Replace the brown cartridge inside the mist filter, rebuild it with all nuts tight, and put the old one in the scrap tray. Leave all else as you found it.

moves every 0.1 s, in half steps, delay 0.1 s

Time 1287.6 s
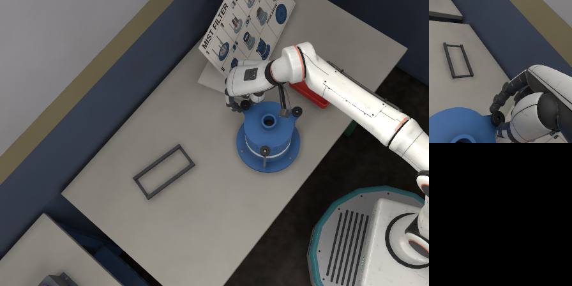C571 R493812382500600500402500522002t506551677i535585678m510563599r486559588l469558580e600747308

Rt512505498i492495497
R502498499t512506498i492494498
Rt511508498i494492498
Rt509509498
Rt504498500i498501500
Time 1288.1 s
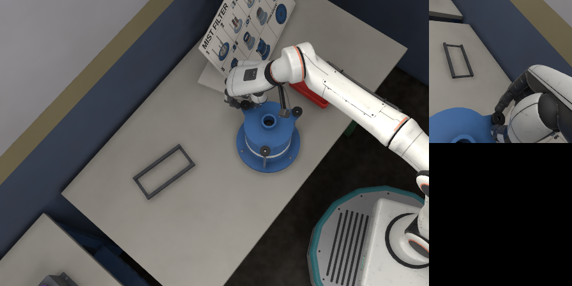C571 R493812382500600500402500522010t518546677i523591678m510563599r486559588l469558580e600747308

Rt501496499i499503499
Rt499496499i501503499
Rt492499500i507501500
Rt486503500i514496500
Rt483508500i516492500
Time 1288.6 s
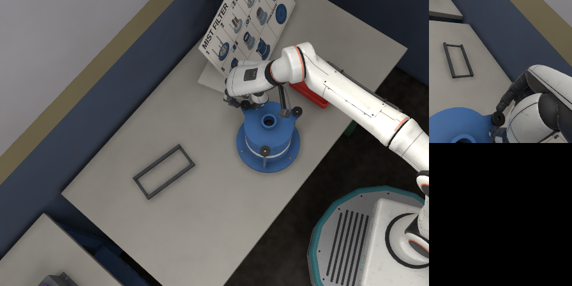C571 R493812382500600500402500522015t515542676i526594678m510563599r486559588l469558580e600747308

Rt488510500i512491500
Rt496509500i504492500
Rt504510500i497491499
Rt508509499i495490498
Rt508506499i495494498
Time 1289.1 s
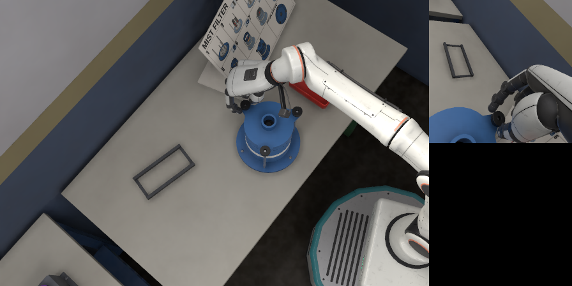C571 R493812382500600500402500522000t502553677i539582678m510563599r486559588l469558580e600747308

Rt509505499i496495498
Ri495496498
Rt510505499i494496498
Rt511504498i493496497
Rt513505498i493496497
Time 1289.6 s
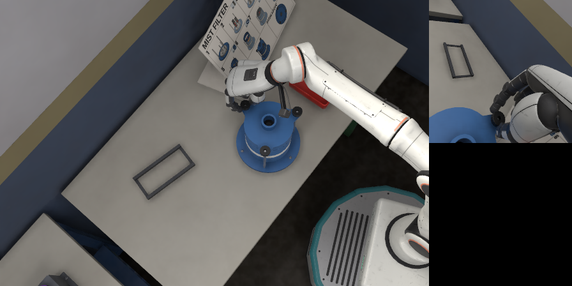C571 R493812382500600500402500522003t507550677i533586678m510563599r486559588l469558580e600747308

Rt513506498i493494497
Rt511507498i493493498
Rt509508498
Rt504499500i497500500
Rt502496500i499503500
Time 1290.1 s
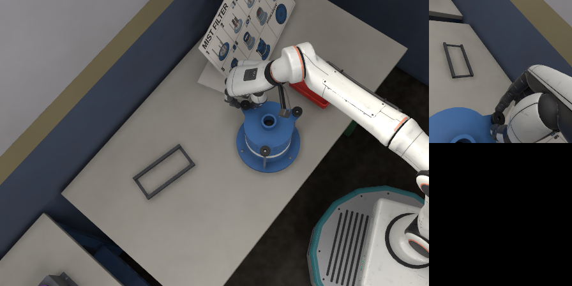C571 R493812382500600500402500522010t519546677i522591678m510563599r486559588l469558580e600747308

Rt501495499i500504499
Rt496497499i504502499
Rt488501500i511498500
Rt483507500i516494500
Rt485510500i515491500
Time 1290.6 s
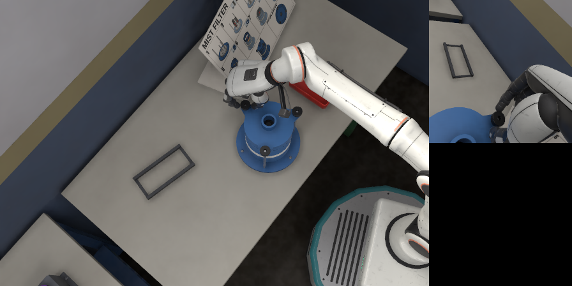C571 R493812382500600500402500522014t512542676i530593678m510563599r486559588l469558580e600747308

Rt492510500i507491500
Rt501509500i499491499
Rt507509499i495491498
Rt509506499i495493498
Ri496495498
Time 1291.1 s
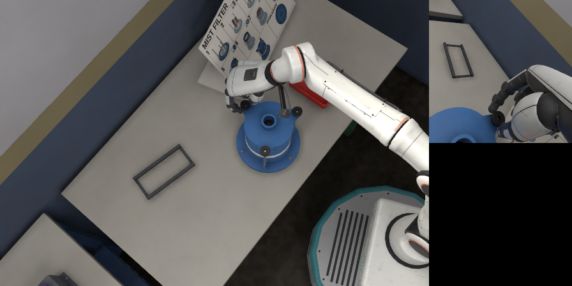C571 R493812382500600500402500522000t503553676i538582678m510563599r486559588l469558580e600747308

Rt509504499i496495498
Rt510504499i495496498
Rt511504499i493496498
Rt512505499i492496498
Rt513506498i492495497
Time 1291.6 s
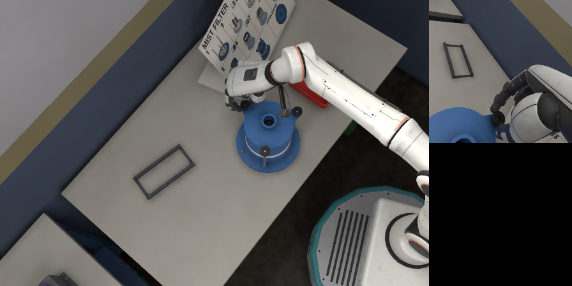C571 R493812382500600500402500522005t508548677i532587678m510563599r486559588l469558580e600747308

Rt512507497i493493497
R502498499t510508497i494492497
Rt505500500i496500500
Rt502498500i498502500
Rt501496500i500504500
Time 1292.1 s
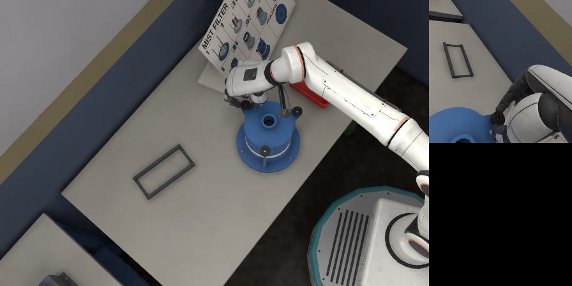C571 R493812382500600500402500522011t520545677i522591678m510563599r486559588l469558580e600747308

Rt498497500i502503500
Rt492499500i509500500
Rt485504500i515495500
Rt483509500i516491500
Rt489510499i510491499
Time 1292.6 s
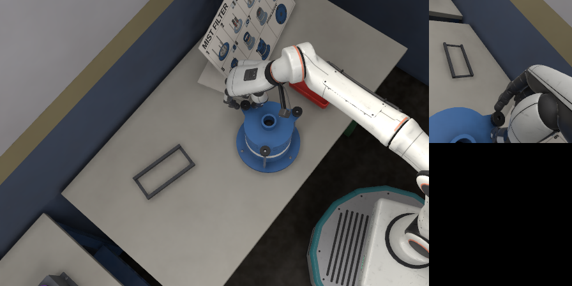C571 R493812382500600500402500522012t509544677i534591678m510563599r486559588l469558580e600747308

Rt498510499i502492499
Rt505509499i496491498
Rt508509499i495491498
Rt508506500i496494499
Rt509505500i496495499
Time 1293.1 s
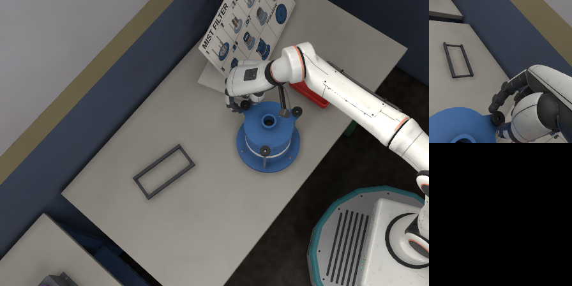C571 R493812382500600500402500522000t503553676i538583678m510563599r486559588l469558580e600747308

Rt510504499i495496498
Rt511504499i494496498
Rt512504498i492496497
Rt513505498i492495497
Rt513506498i492494497
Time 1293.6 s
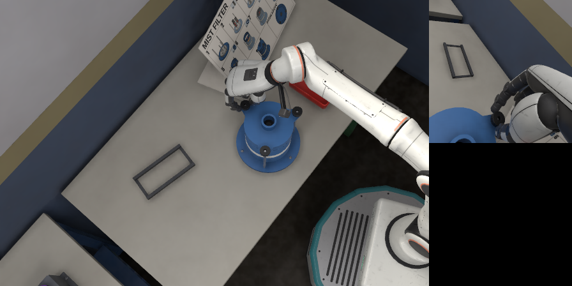C571 R493812382500600500402500522007t510548677i531588678m510563599r486559588l469558580e600747308

Rt512508498i494492498
Ri496491498
Rt503499500i497500500
Rt501496499i499503499
Rt500496499i501503499
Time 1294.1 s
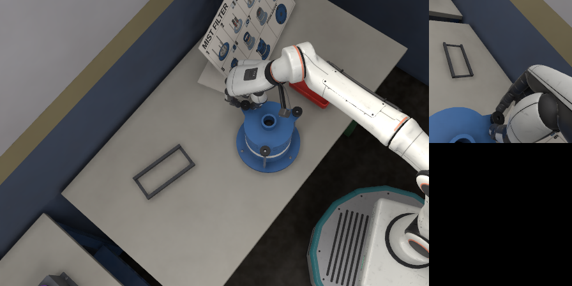C571 R493812382500600500402500522011t520545677i521592678m510563599r486559588l469558580e600747308

Rt494498499i506502499
Rt487502500i513498500
Rt482507500i516493500
Rt485509500i513491500
Rt494510500i505491500
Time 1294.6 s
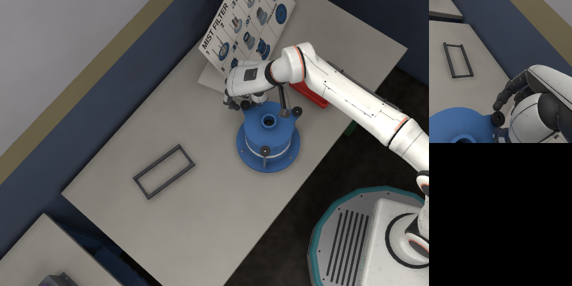C571 R493812382500600500402500522009t505546676i537590678m510563599r486559588l469558580e600747308

Rt503510500i498491499
Rt508510499i495491498
Rt509506500
Rt508505500i496495499
Rt509504499i495495498
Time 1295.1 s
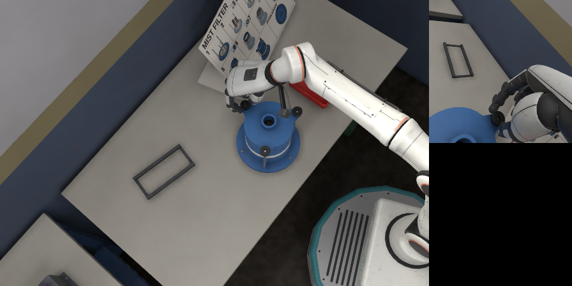C571 R493812382500600500402500522000t503554676i538583678m510563599r486559588l469558580e600747308

Rt510504499i494496498
Rt512503498i493496497
Rt513504498i493495497
Rt513505498i492494498
R502498499t512507498i493493498
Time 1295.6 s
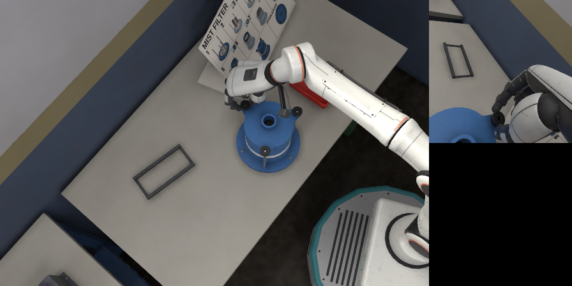C571 R493812382500600500402500522008t511547676i529589678m510563599r486559588l469558580e600747308

Rt511509498i495492498
Rt505500499i497499499
Rt502498499i499502499
Rt501496499i500504499
Rt497497500i503502500
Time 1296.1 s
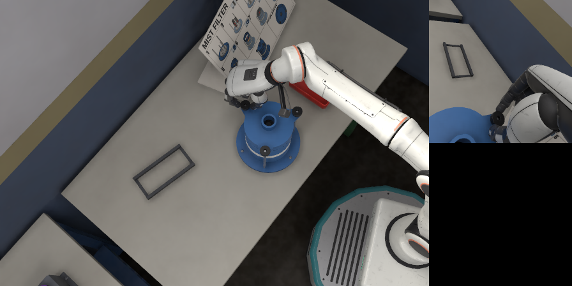C571 R493812382500600500402500522013t520544676i522593678m510563599r486559588l469558580e600747308

R502498499t490500500i510499500
Rt483506500i515494500
Rt483510500i515491500
Rt491510500i509491500
Rt500509500i501492499
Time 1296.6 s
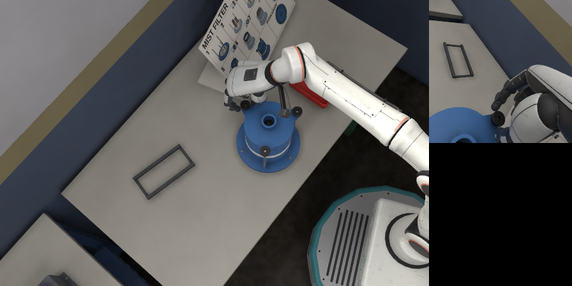C571 R493812382500600500402500522006t502548676i539587678m510563599r486559588l469558580e600747308

Rt507509499i496491498
Rt508509499i495491498
Rt508505500i496495499
Rt508504500i495496499
Rt509504499i494496498
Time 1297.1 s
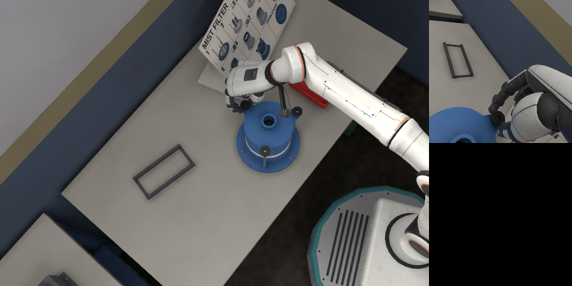C571 R493812382500600500402500522000t504553676i538582678m510563599r486559588l469558580e600747308

Rt511504499i493496498
Rt512504498i493496497
Rt513505498i493495497
Rt513506497i493494497
Rt512508498i494492498
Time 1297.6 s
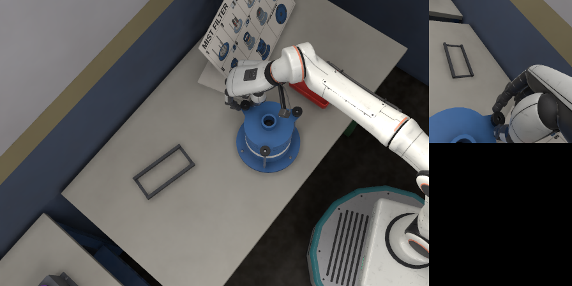C571 R493812382500600500402500522008t513547676i528589678m510563599r486559588l469558580e600747308

hold
Rt503499500i497501500
Rt501496499i499503499
Rt498496499i501503499
Rt493499500i508501500
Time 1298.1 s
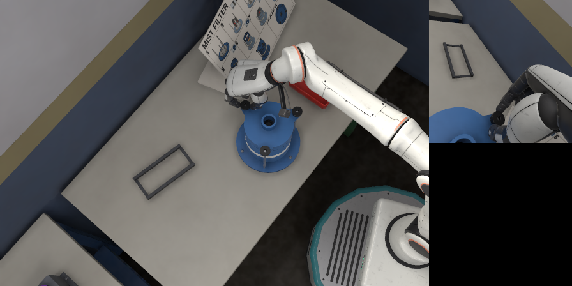C571 R493812382500600500402500522014t520543676i522594678m510563599r486559588l469558580e600747308

Rt486503500i514496500
Rt483508500i516492500
Rt487510500i511491500
Rt496510500i504492499
Rt504510499i497491498
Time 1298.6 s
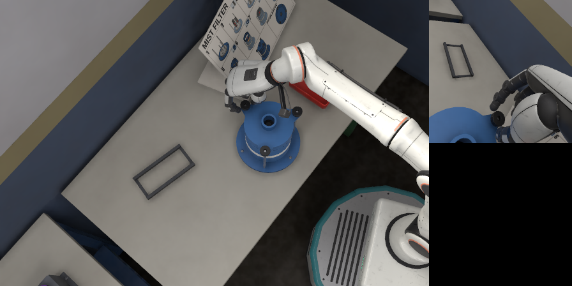C571 R493812382500600500402500522004t501550676i540586678m510563599r486559588l469558580e600747308

Rt508509499i495490498
Rt508505500i495494499
Rt508504500i496495499
Rt509504499i495496498
Rt511504499i495496498
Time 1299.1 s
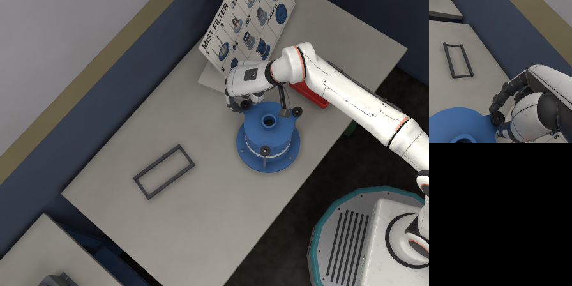C571 R493812382500600500402500522000t504552677i536583678m510563599r486559588l469558580e600747308

Rt511504498i493496497
Rt512505498i492496497
Rt512506498i492494498
Rt512507498i494493498
Rt510508498i496492498
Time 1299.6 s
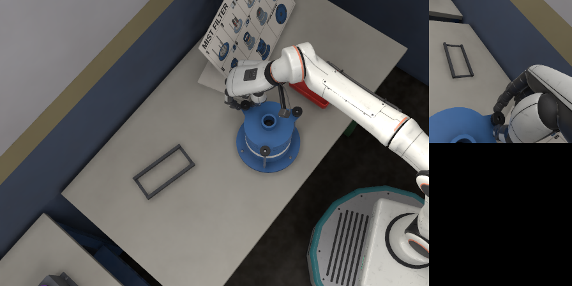C571 R493812382500600500402500522009t515547677i526590678m510563599r486559588l469558580e600747308

Rt505499499i497500499
Rt503497499i499503499
Rt501496499i500503499
Rt495497500i504502500
Rt488501500i511498500
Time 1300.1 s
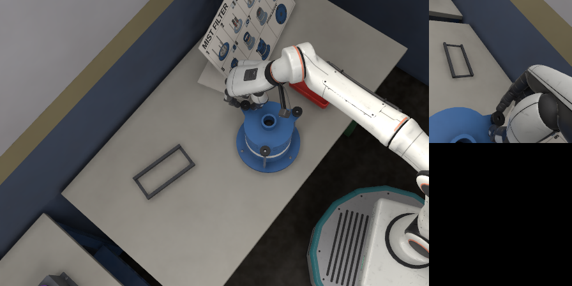C571 R493812382500600500402500522015t521542676i522594677m510563599r486559588l469558580e600747308

Rt483506500i516494500
Rt485510500i515491500
Rt492510500i507491500
Rt501510500i499491499
Rt507510499i495491498
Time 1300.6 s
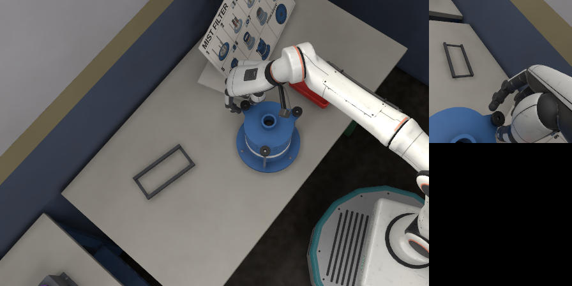C571 R493812382500600500402500522001t501552676i541584678m510563599r486559588l469558580e600747308

Rt509506500i495493499
Ri496495499
Rt509504500i495495498
Rt510504499i495496497
Rt512504498i494496497
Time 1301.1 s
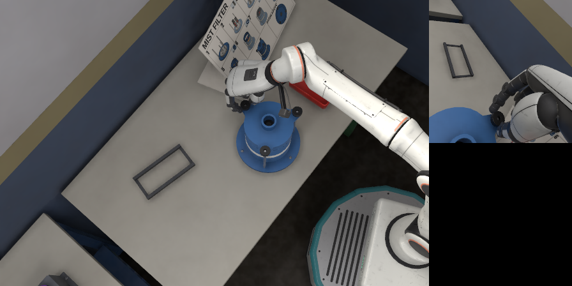C571 R493812382500600500402500522001t505551677i536584678m510563599r486559588l469558580e600747308

Rt513505498i493495497
Rt512506498i492494498
Rt512507498i493493498
Rt510508498i494492498
Rt506500499i496500499
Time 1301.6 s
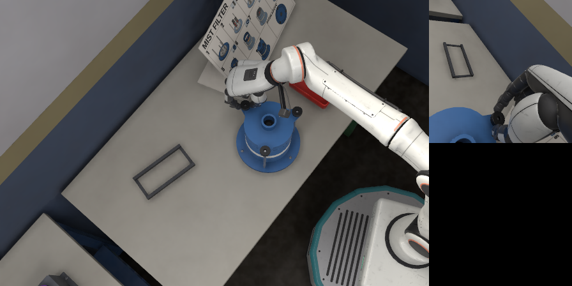C571 R493812382500600500402500522009t517546677i525590678m510563599r486559588l469558580e600747308

Rt503497499i498502499
Rt501495499i499504499
Rt498497500i502503500
Rt491499500i509500500
Rt485505500i515495500
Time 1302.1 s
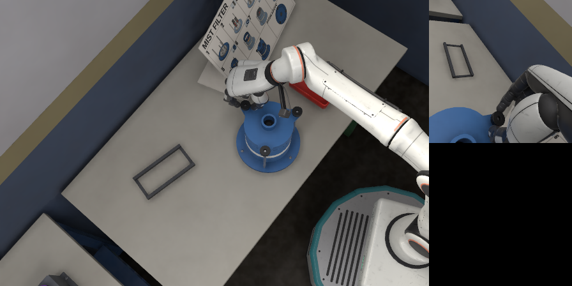C571 R493812382500600500402500522016t519542676i523595678m510563599r486559588l469558580e600747308

Rt483509500i516491500
Rt489510500i510491500
Rt497509500i502492499
Rt505510499i496491498
Rt508509499i495491498
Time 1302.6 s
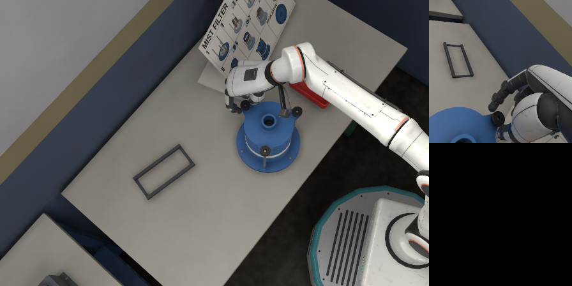C571 R493812382500600500402500522000t502553676i540583677m510563599r486559588l469558580e600747308

Rt509506500i496494499
Rt509505500i496495499
Rt510504499i495496498
Rt511504499i494496498
Rt512504498i492496497
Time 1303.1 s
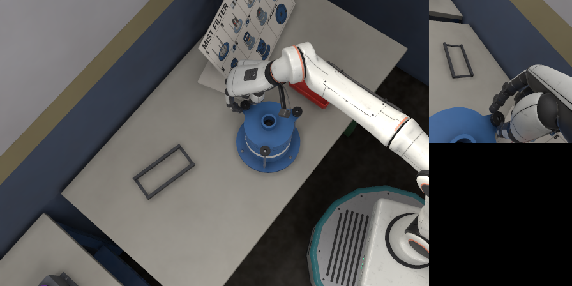C571 R493812382500600500402500522002t506551677i536585678m510563599r486559588l469558580e600747308

R502500499t513505498i492495497
Rt512507497i492494497
Rt511508498i494492498
Rt509509498i496491498
Rt503499500i497500500
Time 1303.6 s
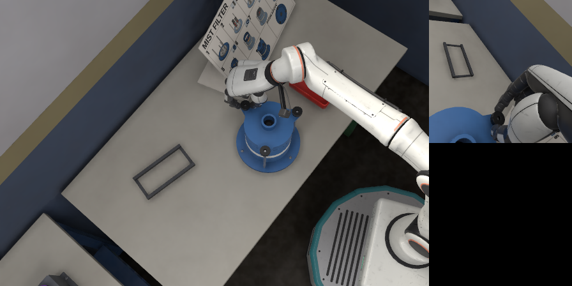C571 R493812382500600500402500522009t518547676i523591678m510563599r486559588l469558580e600747308

Rt501495500i499503500
Rt500494500i501504500
Rt494497500i506502500
Rt487502500i513498500
Rt482507500i516493500
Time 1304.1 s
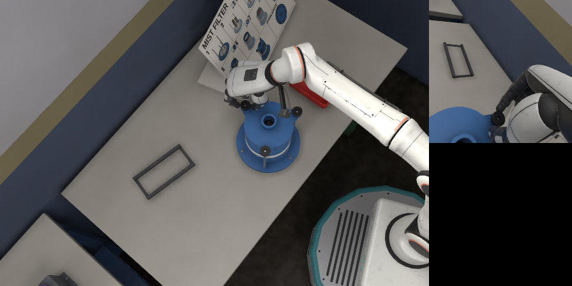C571 R493812382500600500402500522016t517542677i525594678m510563599r486559588l469558580e600747307

Rt485509499i513491499
Rt494509499i505491499
Rt503510499i498491498
Rt508510500i495490498
Rt509506501i496494499
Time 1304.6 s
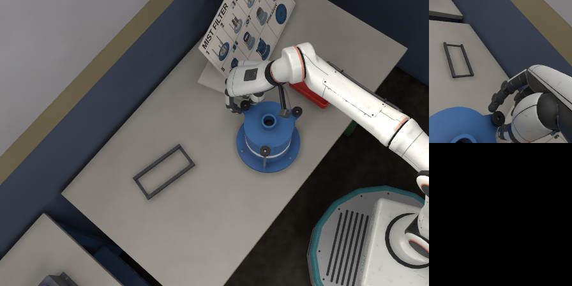C571 R493812382500600500402500522000t502553676i539583677m510563599r486559588l469558580e600747308

Rt508505500i496495499
Rt509504499i495495498
Rt510503499i494496498
Rt512503498i493496497
Rt513504498i493495497
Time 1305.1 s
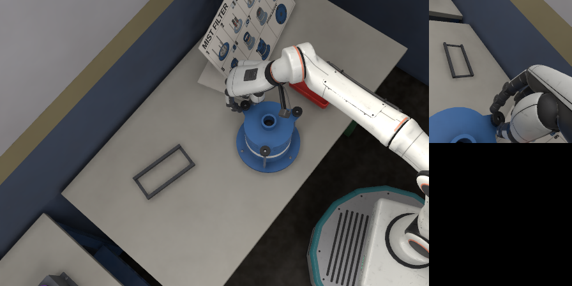C571 R493812382500600500402500522003t506550676i534586678m510563599r486559588l469558580e600747308

Rt513505498i492494497
Rt512507498i493493498
Rt510509498i494492498
Rt504499500i497499500
Rt502496500i499502500
